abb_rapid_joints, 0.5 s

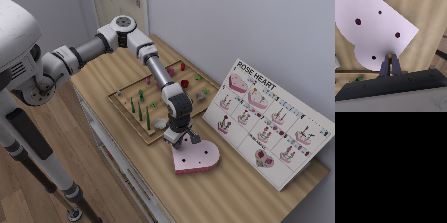R joints 6 94 102 114 91 78 -24, 452 -393 64, 0 1 -100, -100 9 0, 7. Torso joints 689. Base. Camera 3 -637 858, 55 35 -76, 54 -84 0
MoveAbsJ [6.0,93.7,101.9,113.8,91.2,78.0,-24.1], vmax, fine, tool0;
g_MoveTo 7.0;
Set_torso [689.0];
Set_base [0.0,0.0,0.0];

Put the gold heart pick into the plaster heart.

MoveAbsJ [5.9,93.7,101.9,113.9,91.3,77.9,-24.2], vmax, fine, tool0;
g_MoveTo 20.3;
Set_base [-0.3,-0.2,0.0];
